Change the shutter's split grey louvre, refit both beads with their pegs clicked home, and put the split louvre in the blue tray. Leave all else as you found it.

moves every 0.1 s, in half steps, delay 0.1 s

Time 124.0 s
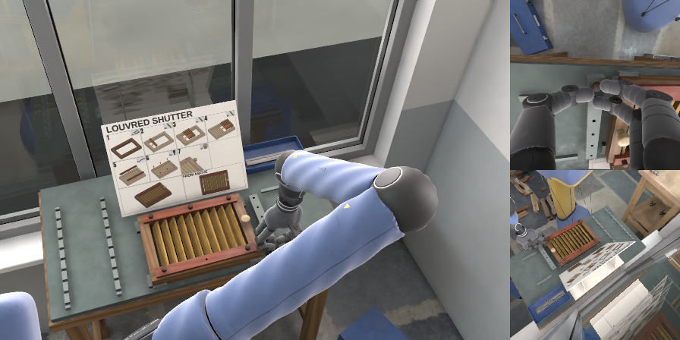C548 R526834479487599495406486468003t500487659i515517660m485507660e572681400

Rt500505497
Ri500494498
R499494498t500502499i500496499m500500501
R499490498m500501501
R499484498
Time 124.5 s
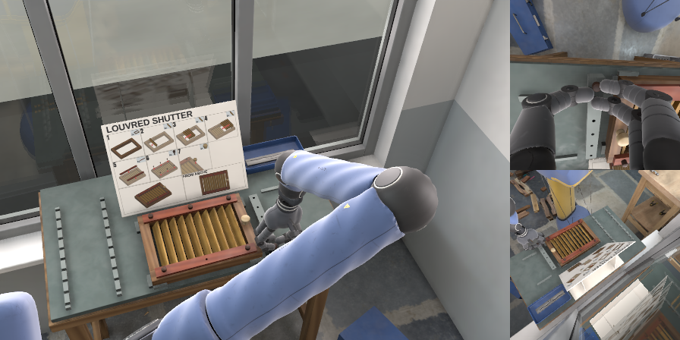C548 R526833479487599495406486468001t500487659i515516661m485505659e572681400

R500480498t500503498i500495498
R500470498
R499462498
R499452498
R495448497
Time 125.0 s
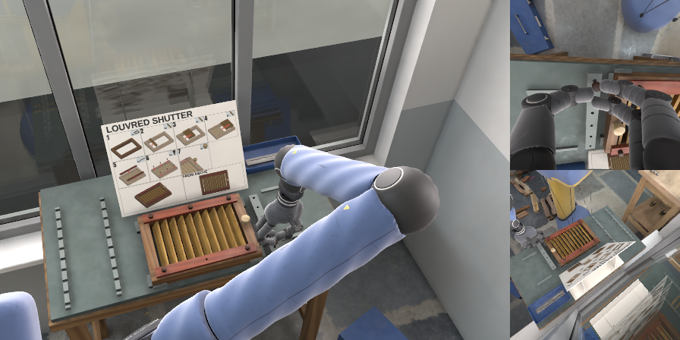C548 R526825479487599495406486468002t500487659i515516661m485505659e570676396

R475448492
R448456484
R424472476
R408488472m500499499e498504518
R400498470e497510528
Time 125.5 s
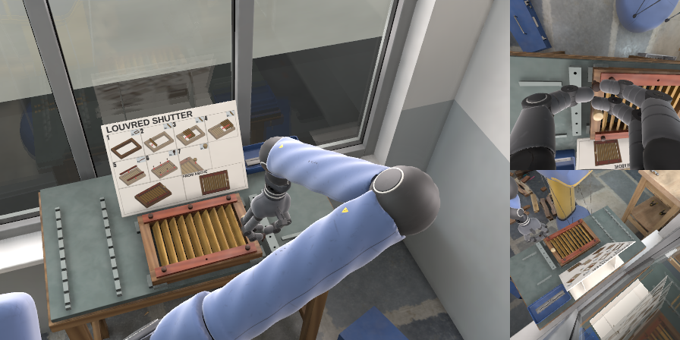C548 R511816475487599496406487468002t500487659i515516661m485505659e568673394

R398498470e498514534
R398498470t500504498
R400498470t500503498
R405500469
R412500471t500504498
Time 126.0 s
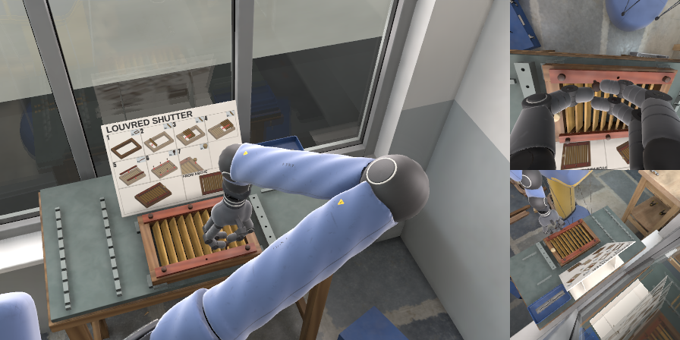C548 R485817467488599496406487468001t500487659i515516661m485505658e567677405

R437510479t500503498
R463518489
R485514494
R497504497
hold
